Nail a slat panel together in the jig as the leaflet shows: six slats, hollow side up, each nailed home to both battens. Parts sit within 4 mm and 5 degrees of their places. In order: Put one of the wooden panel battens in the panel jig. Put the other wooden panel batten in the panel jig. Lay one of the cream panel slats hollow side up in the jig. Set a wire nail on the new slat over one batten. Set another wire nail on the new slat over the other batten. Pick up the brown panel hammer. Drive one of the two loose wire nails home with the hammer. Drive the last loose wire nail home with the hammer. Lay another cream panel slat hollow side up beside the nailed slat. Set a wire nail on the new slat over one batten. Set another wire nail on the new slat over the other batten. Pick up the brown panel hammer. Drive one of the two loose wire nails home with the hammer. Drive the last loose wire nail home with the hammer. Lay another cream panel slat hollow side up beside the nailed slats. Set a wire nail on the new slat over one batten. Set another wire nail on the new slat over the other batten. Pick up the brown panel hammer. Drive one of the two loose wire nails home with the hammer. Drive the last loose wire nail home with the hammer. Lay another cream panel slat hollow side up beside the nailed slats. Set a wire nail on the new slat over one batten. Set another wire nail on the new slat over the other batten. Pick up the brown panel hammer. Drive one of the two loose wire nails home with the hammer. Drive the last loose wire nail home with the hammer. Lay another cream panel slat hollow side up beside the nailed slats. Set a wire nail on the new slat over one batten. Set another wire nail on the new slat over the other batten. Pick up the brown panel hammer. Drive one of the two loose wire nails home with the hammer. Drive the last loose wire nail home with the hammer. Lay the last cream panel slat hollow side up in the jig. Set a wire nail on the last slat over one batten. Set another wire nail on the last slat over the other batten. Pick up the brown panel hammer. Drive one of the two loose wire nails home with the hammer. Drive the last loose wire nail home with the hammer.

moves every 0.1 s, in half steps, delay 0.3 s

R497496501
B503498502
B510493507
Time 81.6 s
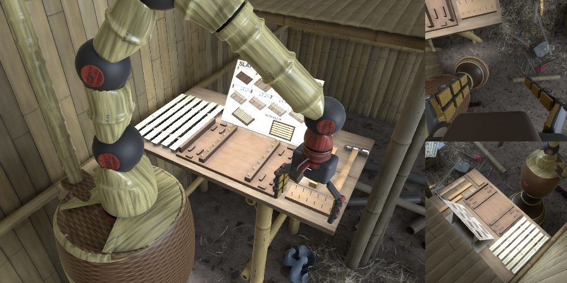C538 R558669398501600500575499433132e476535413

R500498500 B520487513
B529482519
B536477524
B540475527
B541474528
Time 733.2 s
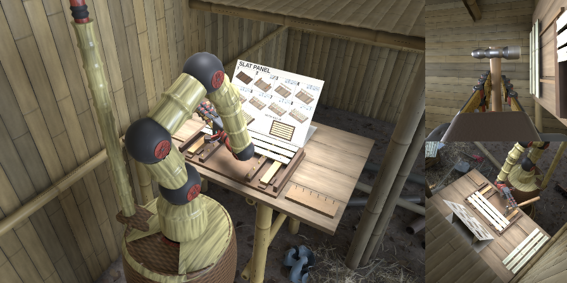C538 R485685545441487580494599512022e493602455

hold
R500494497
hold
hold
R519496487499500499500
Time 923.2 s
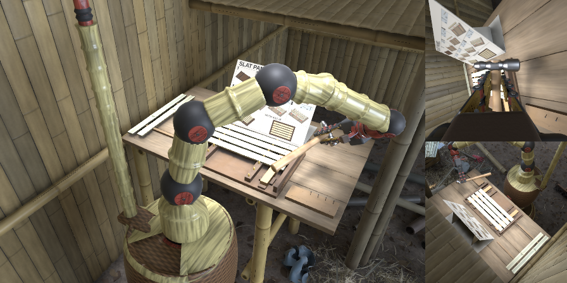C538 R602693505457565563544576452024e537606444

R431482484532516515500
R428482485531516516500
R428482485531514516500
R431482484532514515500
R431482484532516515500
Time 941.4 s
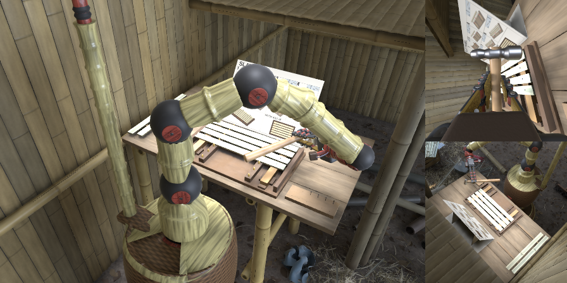C538 R580691502460537584524593471022e525603438

R569506513472484483500
R569508513471484485500
R566512513472484483500
R563516516473486482500
R561518516476488479500
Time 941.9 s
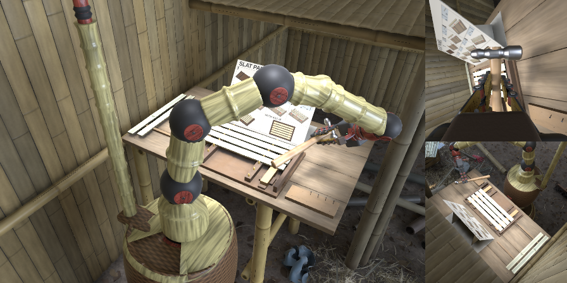C538 R601694505455565562544576452022e537607445

R558522519477488475500
R555526519477488472500
R554528521478488470500
R552530522478490470500
R552534522480490472500
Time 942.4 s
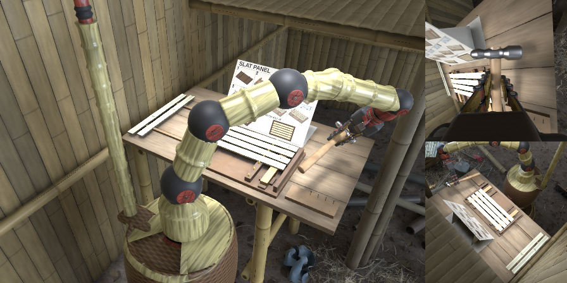C538 R617699509459582539559557443022e548614455

R551534524480488472500e514540544
R550534522478488470500e513540546
R547536523478488470500
R544542520481490473500
R534554516487492478500
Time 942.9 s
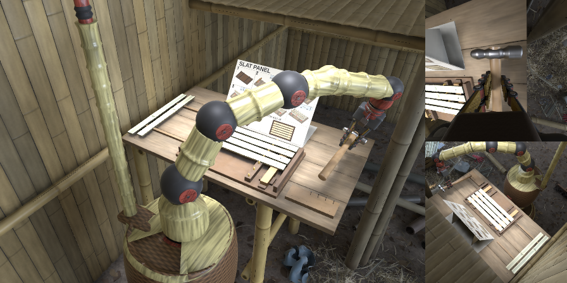C538 R634710516481597516577525442022e552621465

R517562507493496486500
R504558501
R496542496
R496524496
R496510499
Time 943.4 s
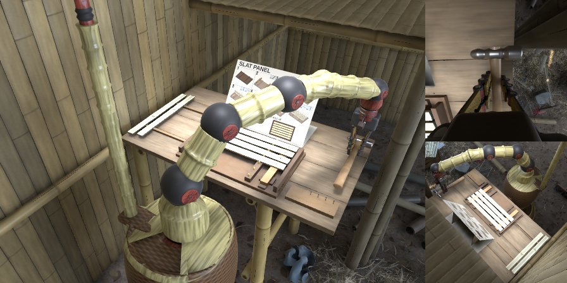C538 R645724521499600500584500446022e553630474

hold
hold
R497498500500500500520
hold
hold
